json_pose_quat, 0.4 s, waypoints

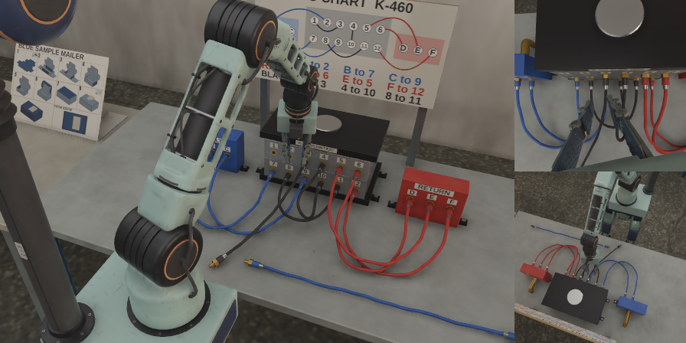R 600 -59 1024, 26 6 -96, 25 -97 0, 31. Base. Camera -427 -351 1782, 74 29 -61, 37 -93 0
{"arm": {"position": [0.600, -0.059, 1.024], "rotation": [0.015, -0.983, -0.123, -0.133], "gripper": 0.031}, "base": [0.000, 0.000, 0.000]}

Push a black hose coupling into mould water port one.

{"arm": {"position": [0.552, -0.045, 1.024], "rotation": [0.047, -0.932, -0.337, -0.125]}, "base": [0.000, 0.001, 0.000]}
